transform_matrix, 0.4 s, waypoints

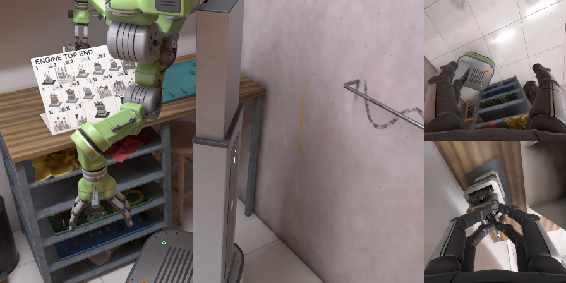R 602 -445 1032, 12 6 -99, -47 88 0, 7, tips 18 -12 146, 18 12 146, -18 5 145, -18 -5 145. L 96 468 924, 0 0 -100, 93 37 0, 126, tips 18 74 147, 18 -74 147, -18 -74 147, -18 74 147. Base. Camera -390 1312 1782, 18 -82 -54, -97 -23 2
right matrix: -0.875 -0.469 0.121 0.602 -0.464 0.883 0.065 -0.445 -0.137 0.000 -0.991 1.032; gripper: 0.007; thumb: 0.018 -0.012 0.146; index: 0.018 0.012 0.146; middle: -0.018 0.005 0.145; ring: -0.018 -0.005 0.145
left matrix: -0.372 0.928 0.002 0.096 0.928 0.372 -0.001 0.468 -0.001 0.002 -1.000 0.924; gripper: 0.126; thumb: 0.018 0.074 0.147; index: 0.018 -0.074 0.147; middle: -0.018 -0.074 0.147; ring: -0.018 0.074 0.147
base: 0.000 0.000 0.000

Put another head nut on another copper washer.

right matrix: -0.946 -0.292 0.139 0.604 -0.289 0.956 0.039 -0.449 -0.144 -0.003 -0.990 1.032; gripper: 0.000; thumb: 0.019 0.009 0.135; index: 0.018 -0.018 0.129; middle: -0.018 -0.021 0.129; ring: -0.018 0.021 0.129
left matrix: -0.372 0.928 0.002 0.096 0.928 0.372 -0.001 0.468 -0.002 0.001 -1.000 0.924
